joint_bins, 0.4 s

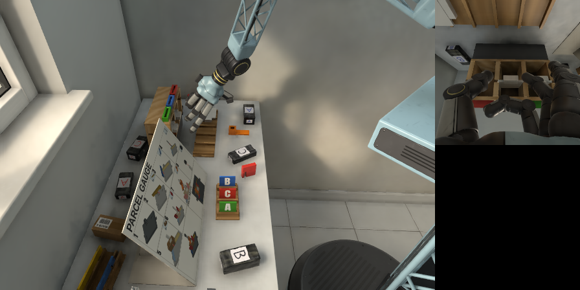R joints -18 59 -7 100 -62 -28 -51, 820 268 160, 43 45 -78, -71 71 2, 60, tips 0 -43 177, 30 91 178, 0 41 179, -30 -25 119. Torso joints 730. Base. Camera 17 814 840, 57 -48 -67, -65 -76 0

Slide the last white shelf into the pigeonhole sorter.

128 128 127 130 129 127 126 104 128 129 128 128 128 128 128 130 128 128 128 128 128 128 128 128
